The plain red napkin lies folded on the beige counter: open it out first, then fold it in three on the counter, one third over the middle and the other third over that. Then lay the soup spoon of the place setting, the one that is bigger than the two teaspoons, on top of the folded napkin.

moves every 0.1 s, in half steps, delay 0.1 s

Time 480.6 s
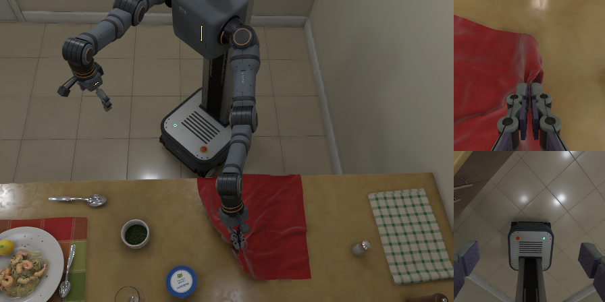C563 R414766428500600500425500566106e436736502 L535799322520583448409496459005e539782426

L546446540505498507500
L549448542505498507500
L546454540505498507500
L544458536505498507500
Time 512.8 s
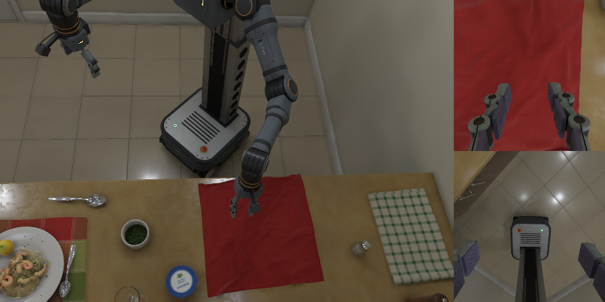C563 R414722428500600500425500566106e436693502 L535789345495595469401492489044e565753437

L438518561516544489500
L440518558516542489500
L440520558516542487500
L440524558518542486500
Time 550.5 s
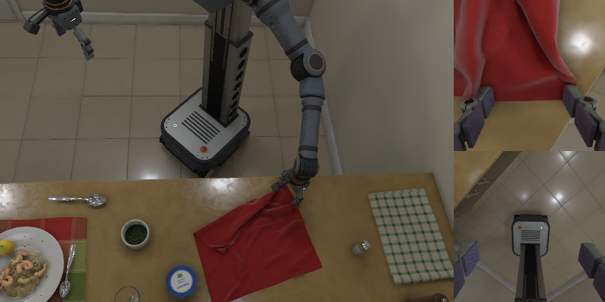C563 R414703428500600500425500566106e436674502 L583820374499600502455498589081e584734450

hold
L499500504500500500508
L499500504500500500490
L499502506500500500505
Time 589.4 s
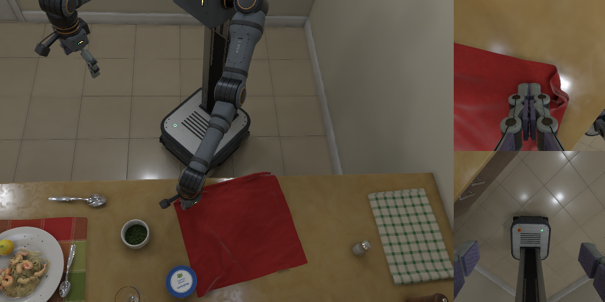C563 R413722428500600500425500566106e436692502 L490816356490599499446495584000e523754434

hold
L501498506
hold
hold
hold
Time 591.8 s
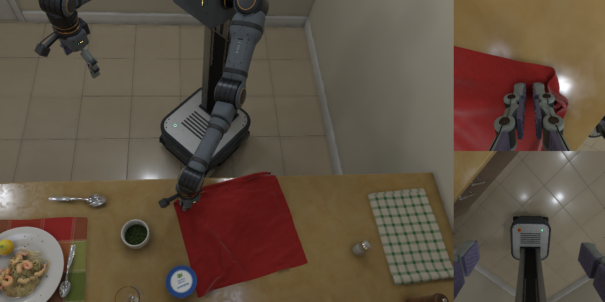C563 R414722428500600500425500566106e436692502 L489818358490600498446496584015e524756435

hold
hold
hold
hold
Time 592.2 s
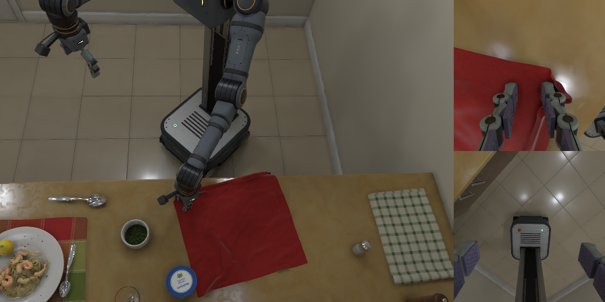C563 R414722428500600500425500566106e436692502 L488818359491600498446496584028e525759436

R502500510
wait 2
L494500511498500500520
L489502518498500498500
L490502520
hold
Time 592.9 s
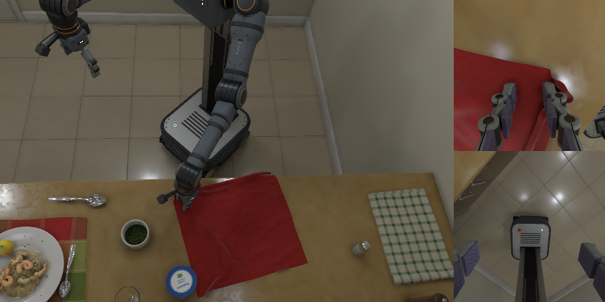C563 R414722428500600500425500566106e436692502 L487818361491600497446497584037e525760437

hold
hold
hold
L499500506
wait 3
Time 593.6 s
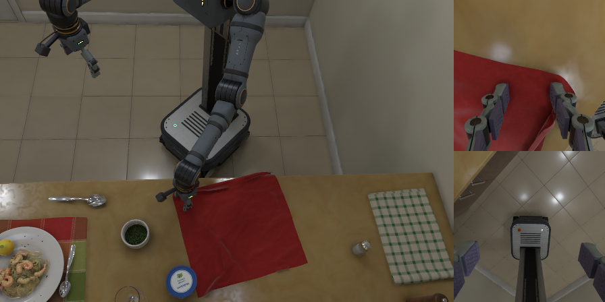C563 R414722428500600500425500566106e436692502 L487818362492600497446498584049e525761438

hold
L494502511500500500518
L489504518
L490506520
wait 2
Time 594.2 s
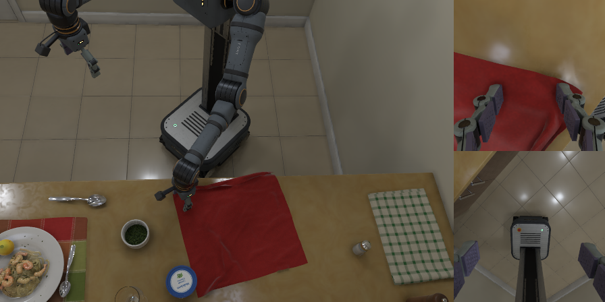C563 R414722428500600500425500566106e436692502 L486819363492600497446498584068e525763439

L499500506500500502497
hold
L499500504500500502509
hold
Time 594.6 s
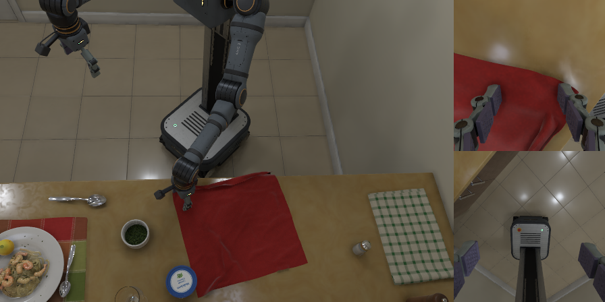C563 R414722428500600500425500566106e436692502 L485819364492600496446499584064e525764440

hold
L496504509502500500515
L492506514
hold
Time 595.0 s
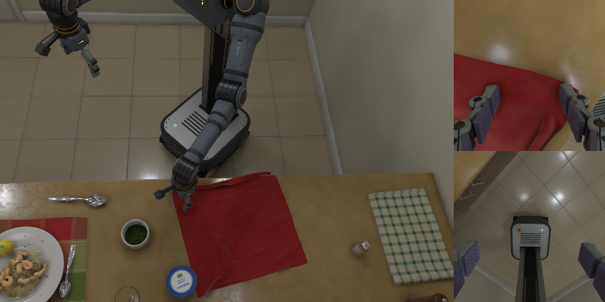C563 R414722428500600500425500566106e436692502 L485820364492600496446498584074e525764440

L496500511500500500497
hold
L499500506
L499500504500500502490
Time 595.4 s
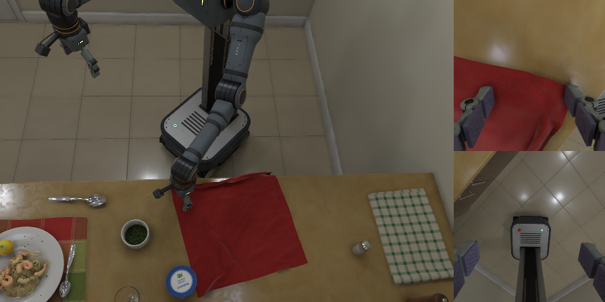C563 R414722428500600500425500566106e436692502 L484820365492600497446499584080e525764441

L499500504500500502505
L501504504502500502507
L501504504
L500500502500500500497
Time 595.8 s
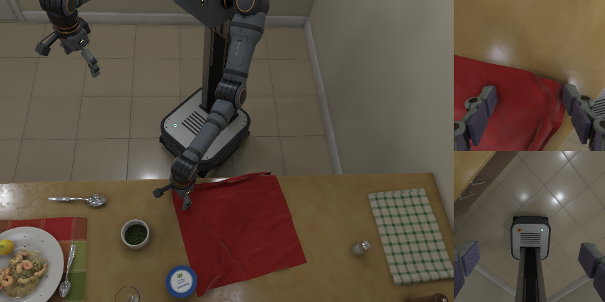C563 R414722428500600500425500566106e436692502 L484820365492600496446499584081e525765441

L501498504500500500500
hold
hold
hold
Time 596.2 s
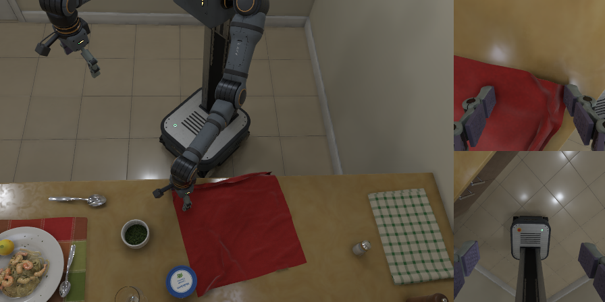C563 R414722428500600500425500566106e436692502 L484820365492600496446499584079e525764441

L501494504
L501486504
L500472502
L502462500
L502464500500500500505
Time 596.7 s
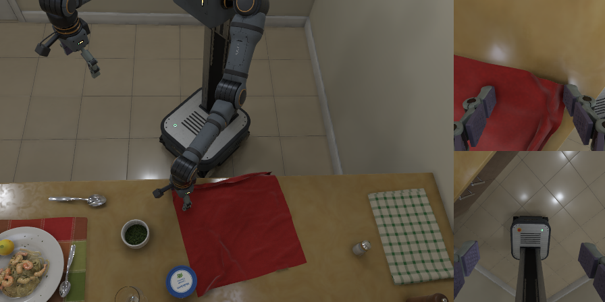C563 R414722428500600500425500566106e436692502 L484819365492600497446498584078e525764440

hold
hold
L500494502500500500497
hold
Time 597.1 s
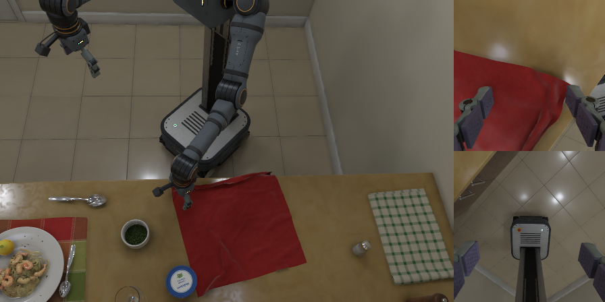C563 R414722428500600500425500566106e436692502 L484815364492600497446498584083e525763440

hold
hold
hold
hold
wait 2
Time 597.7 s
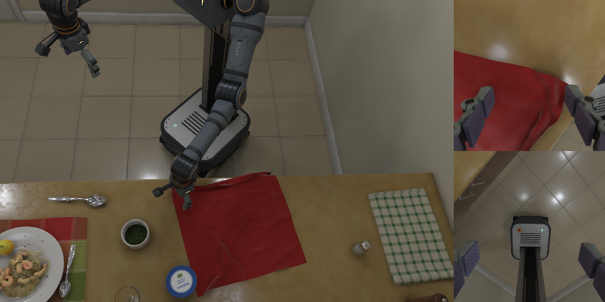C563 R414722428500600500425500566106e436692502 L484815364492600497446498584080e525763440

hold
L508488498498500500460
L517478495496500501460
L534462487492502500460
L549450480487502498500
L566442475485504497500
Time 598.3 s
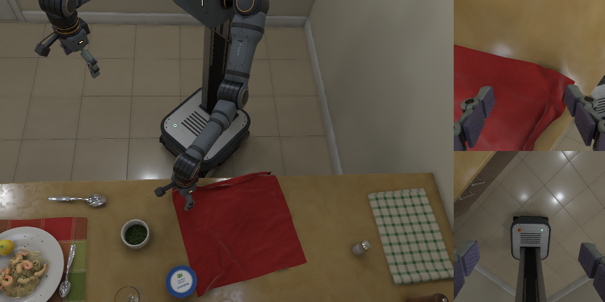C563 R413722428500600500425500566106e436692502 L487812363492599494447500585080e527763439

L578442471483504497500
L585452467481504496500
L591468464478504494460
L595482465476506490460
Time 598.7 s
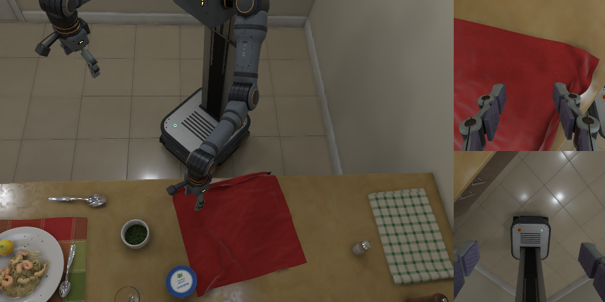C563 R414722428500600500425500566106e436692502 L498804358493599486448509585048e536763439

L599492467475506487460
L604496468475508485500
L606498469475506485500
L610498469473506487500
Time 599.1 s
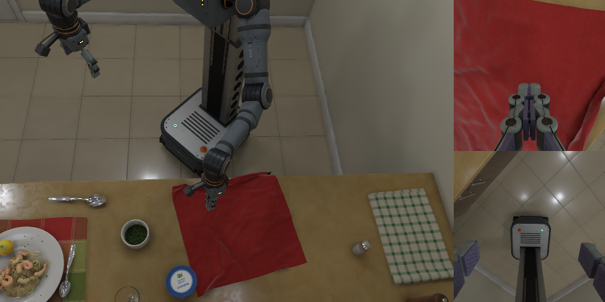C563 R414722428500600500425500566106e436692502 L513803352498596474452523585000e548764439

Re498508498 L612498468473506487500
L614498470473508487500
L614498470473508485500
L612498470473508485500
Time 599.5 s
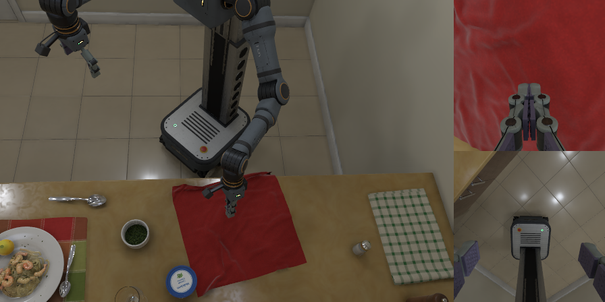C563 R414722428500600500425500566106e436692502 L530803347504592460457537582000e562762442

L610498471473508485500
L608498471473506485500
L608500471473506485500
L614504470475506485500
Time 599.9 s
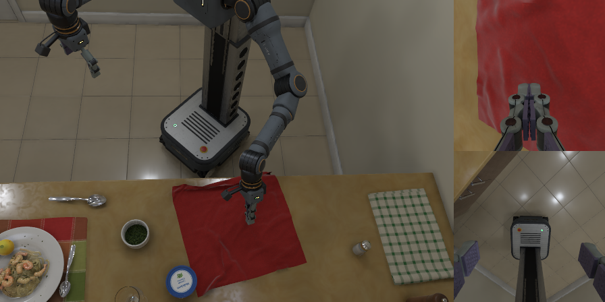C563 R414722428500600500425500566106e436692502 L547804341509585448463552578000e575756445

L620508469476506482500
L626514467476504482500
L628522467478504480500
L621530471478504480500
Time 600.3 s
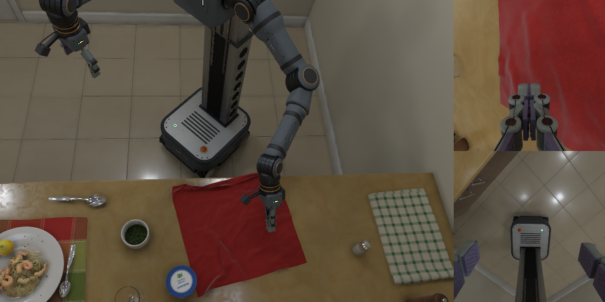C563 R414722428500600500425500566106e436692502 L564806336514577437471564571000e584749447

L607536475478504480500
L579542485480504483500
L549544492483502487500
L522544500
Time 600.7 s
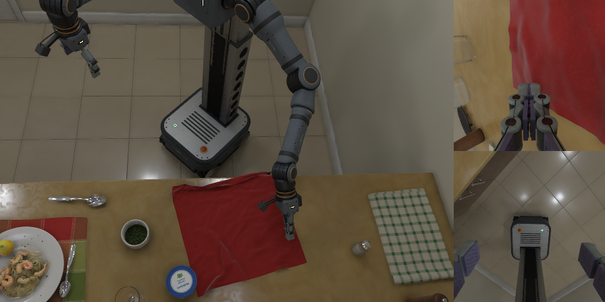C563 R414722428500600500425500566106e436692502 L580811331519568429479573565000e585750449

L507542503493500493500
L499530504
hold
L499506504
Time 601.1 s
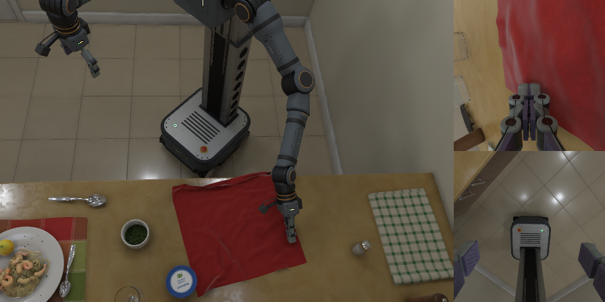C563 R414722428500600500425500566106e436692502 L582818331521565427481576562000e581755450

hold
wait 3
L501498504
hold
hold
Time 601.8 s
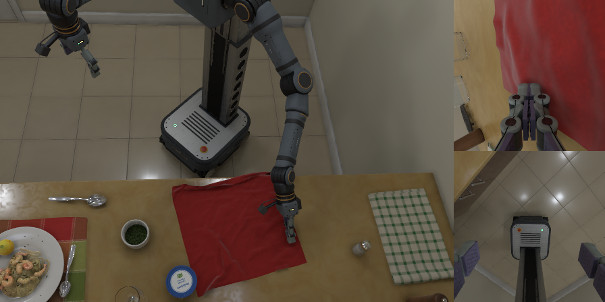C563 R414722428500600500425500566106e436692502 L582819331522564427482577562000e581757450

hold
L501500504
hold
hold
L501502504
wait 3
L504500501
L508500498
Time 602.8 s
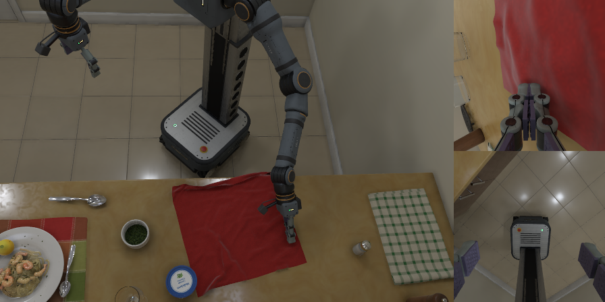C563 R414722429500600500425500566106e436692502 L582819331522564426482577561000e580757450

L513500493
L518500488
L523500481
L526500479
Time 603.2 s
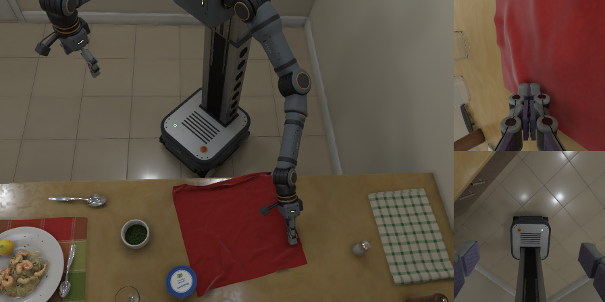C563 R414722428500600500425500566106e436692502 L584819329522564426482577561000e579757449

L526500479
L528500478
L530500478
L530500478
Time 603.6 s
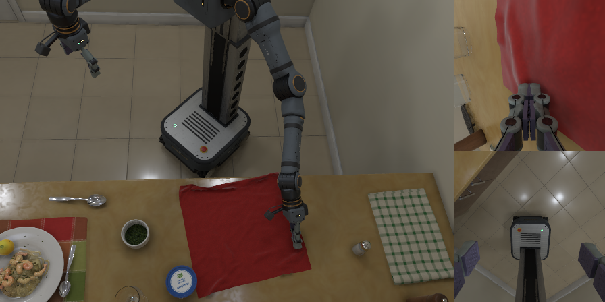C563 R414722428500600500425500566106e436692502 L588819326522564426481577562000e575758446

L527500481
L524500485
L518500490
L513500493
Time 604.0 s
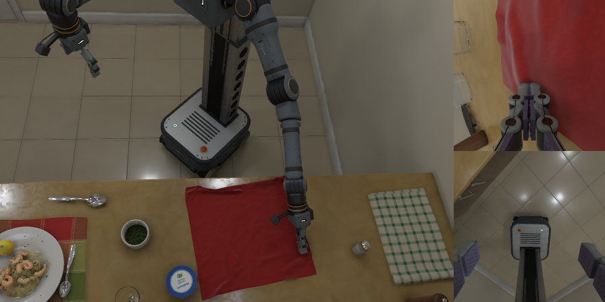C563 R414722428500600500425500566106e436692502 L592819322521564426481577561000e568756441

hold
hold
hold
hold
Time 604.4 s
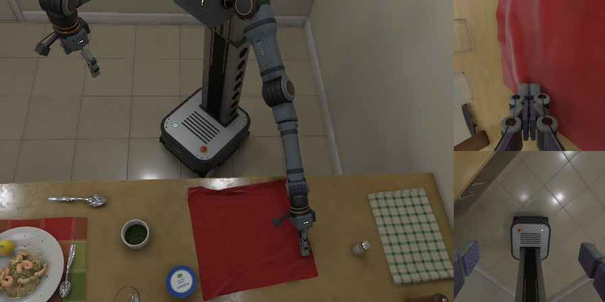C563 R413722428500600500425500566106e436692502 L593819321521564426482577561000e564753437

hold
L502490510
L501482514
L500468522506500501500
L494456530512500500500
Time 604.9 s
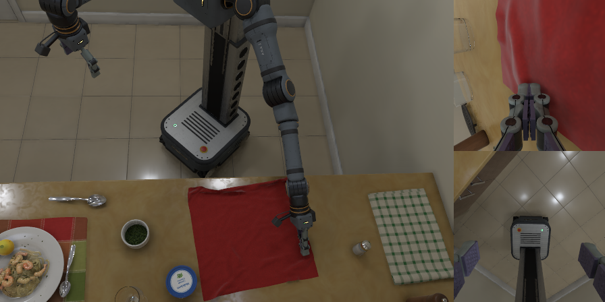C563 R414722428500600500425500566106e436692502 L593819321522564427481577562000e565754438

L482452546522498500500
L473450558533498500500
L460454569540498498500
L452458577544498498500
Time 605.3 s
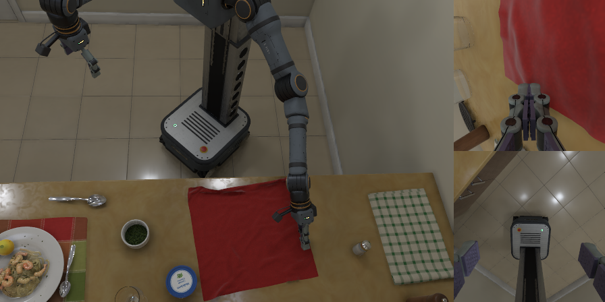C563 R414722428500600500425500566106e436692502 L592813326523570433481571568000e576753444

L445464582547498499500
L441468587549498499500
L442472589549498499500
L442476591549498499500
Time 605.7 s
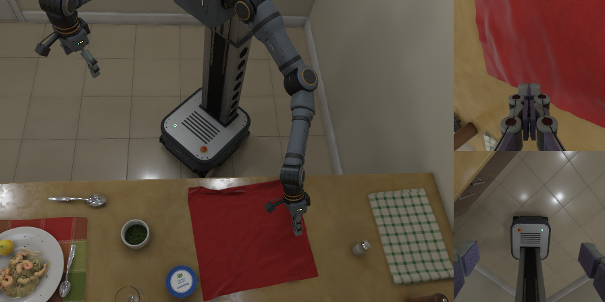C563 R414722428500600501425500566106e436692502 L584808336524583450481554582000e582747445

L442484591545500501500
L444490590543500502500
L443498593540500507500
L441506597538500509500
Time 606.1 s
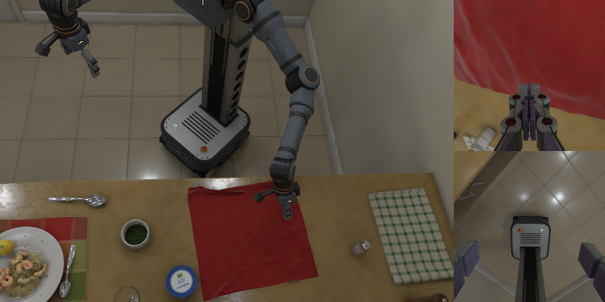C563 R414722428500600500425500566106e436692502 L575805349525592471481534592000e583745445

L442514599536498509500
L444522598536498509500
L450528589536498509500
L458534577535500512500
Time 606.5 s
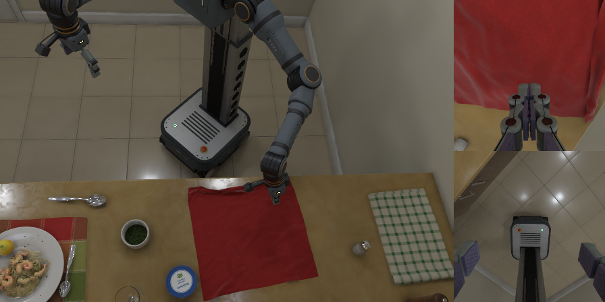C563 R414722428500600500425500566106e436692502 L567807363521597488479516596000e584745445

L470538555531500510500
L481540536524500508500
L490538520
L496534511
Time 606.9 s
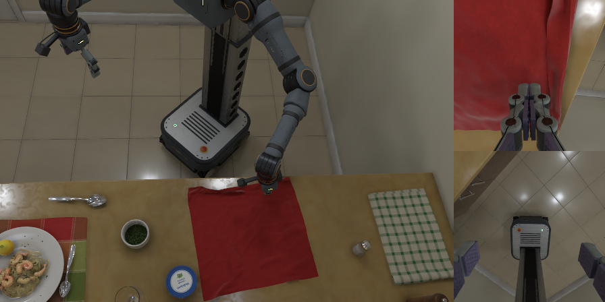C563 R414722428500600500425500566106e436692502 L561813372517599505479499598000e581750446

L497524507
hold
hold
L501498504
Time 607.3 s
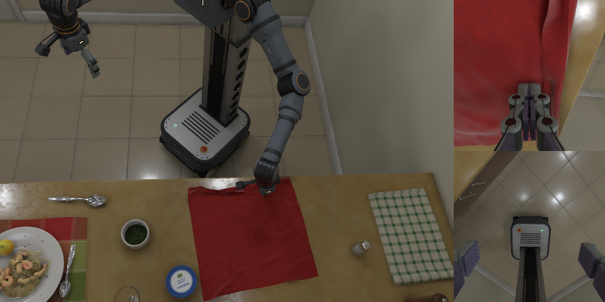C563 R414722428500600500425500566106e436692502 L561818373516598508478496598000e577754446

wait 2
L501500504
hold
L501502504
hold
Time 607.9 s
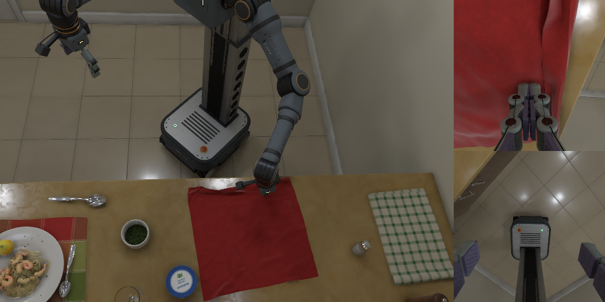C563 R414722428500600500425500566106e436692502 L561818373516598508479496598000e577754446

hold
hold
L497498517498500500528
L495496527
L494496530
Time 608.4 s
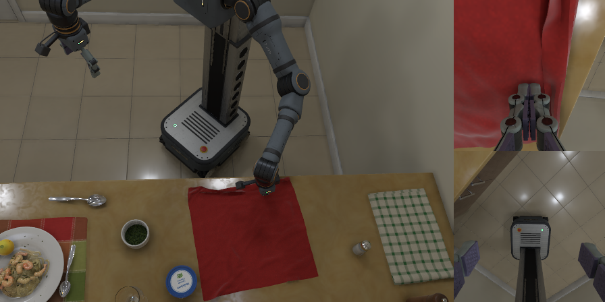C563 R414722428500600500425500566106e436692502 L561818373516598507479496598000e577754446

L496496523
hold
hold
hold
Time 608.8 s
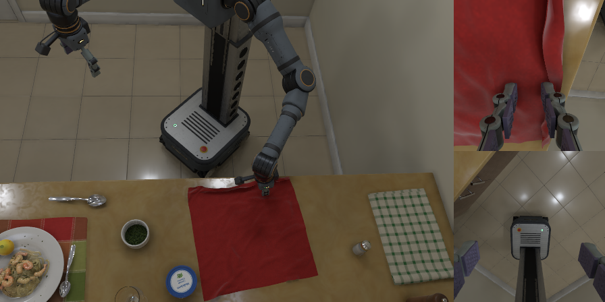C563 R414722429500600500425500566106e436692502 L560818376516598506479497598028e581752447

hold
hold
hold
hold
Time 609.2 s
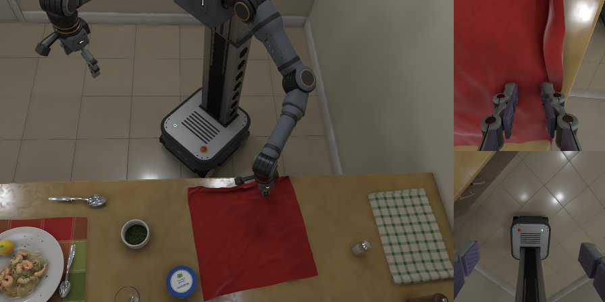C563 R414722428500600500425500566106e436692502 L560818376516599507479497598028e582752447

hold
L500502512500500500518
L498504521
hold
